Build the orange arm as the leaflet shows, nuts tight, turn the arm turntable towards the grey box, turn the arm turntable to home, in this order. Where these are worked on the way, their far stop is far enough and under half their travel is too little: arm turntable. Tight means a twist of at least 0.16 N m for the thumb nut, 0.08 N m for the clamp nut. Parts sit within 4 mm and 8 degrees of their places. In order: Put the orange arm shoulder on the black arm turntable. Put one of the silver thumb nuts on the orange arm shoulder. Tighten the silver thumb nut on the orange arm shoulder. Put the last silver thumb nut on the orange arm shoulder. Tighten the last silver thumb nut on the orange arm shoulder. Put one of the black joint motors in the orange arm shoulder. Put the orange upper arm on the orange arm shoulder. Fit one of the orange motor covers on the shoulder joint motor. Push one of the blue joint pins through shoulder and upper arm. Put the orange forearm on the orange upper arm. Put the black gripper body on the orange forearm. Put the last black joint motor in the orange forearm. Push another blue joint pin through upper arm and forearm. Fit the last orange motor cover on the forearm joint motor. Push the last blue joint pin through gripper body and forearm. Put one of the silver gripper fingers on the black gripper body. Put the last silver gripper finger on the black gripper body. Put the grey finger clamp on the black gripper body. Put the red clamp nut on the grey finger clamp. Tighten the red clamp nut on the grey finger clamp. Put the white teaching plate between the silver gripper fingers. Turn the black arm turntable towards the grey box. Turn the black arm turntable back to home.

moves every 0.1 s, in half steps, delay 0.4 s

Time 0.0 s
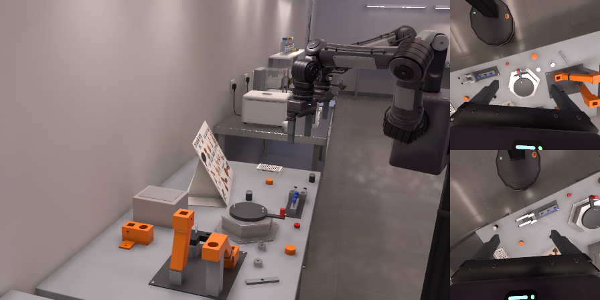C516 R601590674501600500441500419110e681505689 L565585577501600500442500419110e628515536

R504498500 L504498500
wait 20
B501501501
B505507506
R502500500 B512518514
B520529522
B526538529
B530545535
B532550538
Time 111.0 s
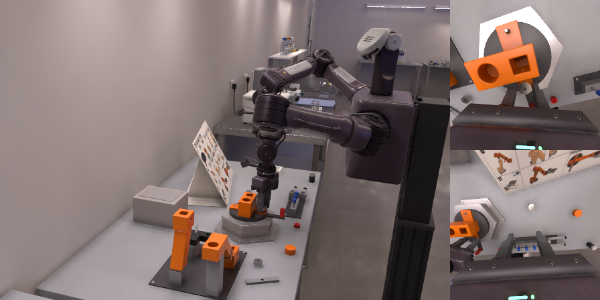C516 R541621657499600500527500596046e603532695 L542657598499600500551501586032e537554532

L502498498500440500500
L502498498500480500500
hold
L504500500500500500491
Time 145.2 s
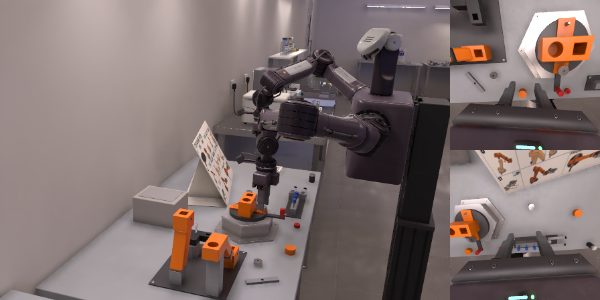C516 R541620657499600500527500596046e603532695 L539643571500600500537500593041e550552503

L492530439498464500500
L493538437500466500500
L492546441500466500500
L494552449500466502500
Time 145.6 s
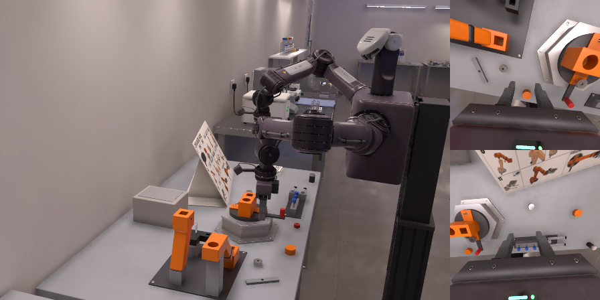C516 R541620657499600500527500596046e603532695 L537647559499600500509500600041e558557492

L497560464498476502500
Re496502498 L500564478498490500500e498520500
L501554490500496500500
L502540498
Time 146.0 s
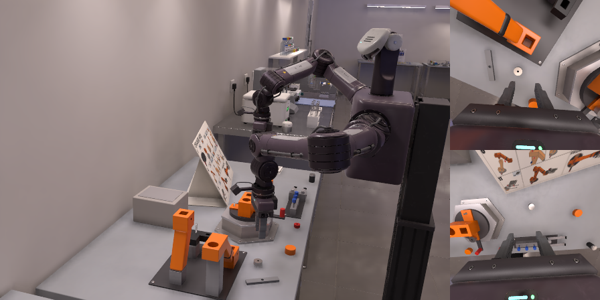C516 R541620657499600500527500596046e603532695 L535656545500600500482500598041e566565483

L502520502
hold
hold
hold
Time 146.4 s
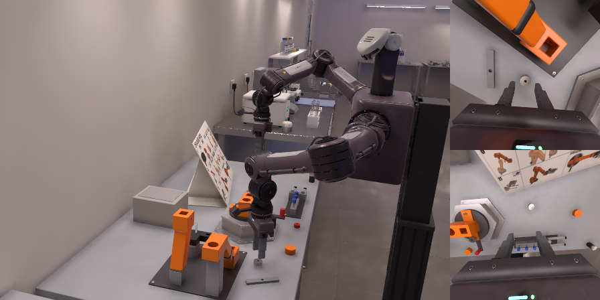C516 R541621657499600500527500596046e603532695 L535670541500600499474501596041e568569482

hold
L502498500
L502504500500500502503
L502516500
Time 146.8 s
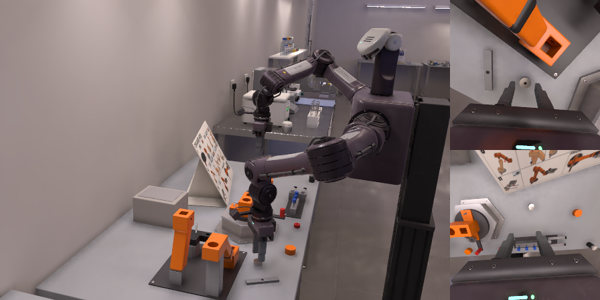C516 R541620657499600500527500596046e603532695 L535671541500600499474501596041e567570483

L502522500500502500497
L502524502e492510505
L502518502
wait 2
L502498500500500500462
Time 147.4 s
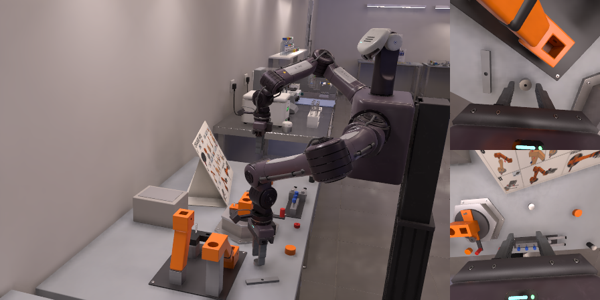C516 R541620657499600500527500596046e603532695 L535674541499600499474500597044e567570483

hold
hold
hold
hold
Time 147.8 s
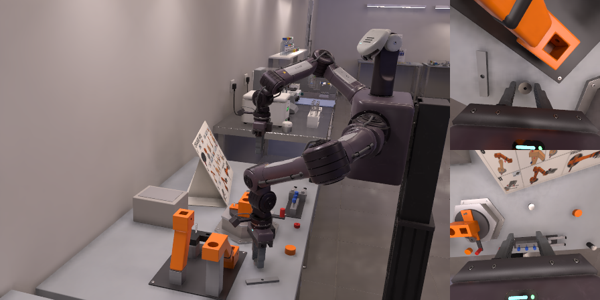C516 R541620657499600500527500596046e604532695 L534677541500600499475500597038e566572484

hold
L502482502
L502462502
L504440500
L504424500
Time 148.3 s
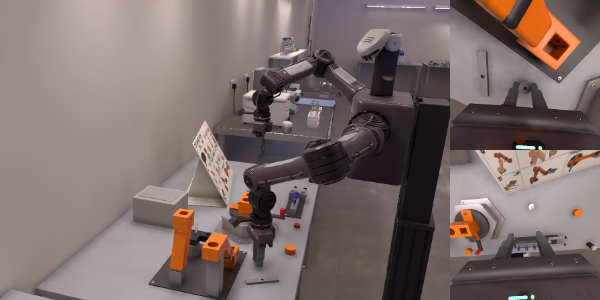C516 R541620657499600500527500596046e603532695 L534677541500600499475500597026e566572484

L502414506500500500500
L499408514
L492414533500496500500e474470520
L482424555500492500500e449448538
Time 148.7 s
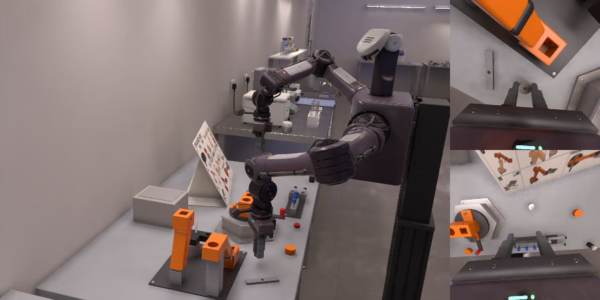C516 R541621657499600500527500596046e603532695 L534667541499600500475500597026e569571482

L475444572498490498500e432440557
L470464584500488498500e428440573
L469478590500488500500e434444579
L469484592500488502500e440452586
